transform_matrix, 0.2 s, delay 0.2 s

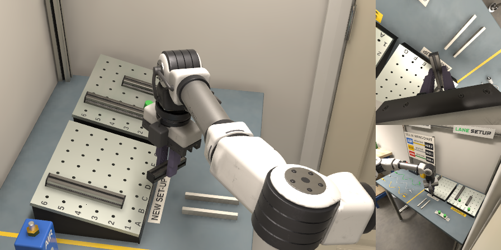R 756 -202 91, 11 4 -99, -73 68 -5, 19. Camera 690 610 882, 3 -76 -64, -100 -4 1
matrix: -0.677 -0.728 0.110 0.756 -0.728 0.684 0.043 -0.202 -0.107 -0.051 -0.993 0.091; gripper: 0.019

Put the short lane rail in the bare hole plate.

matrix: -0.861 -0.481 0.167 0.789 -0.482 0.875 0.035 -0.215 -0.163 -0.050 -0.985 0.096; gripper: 0.000
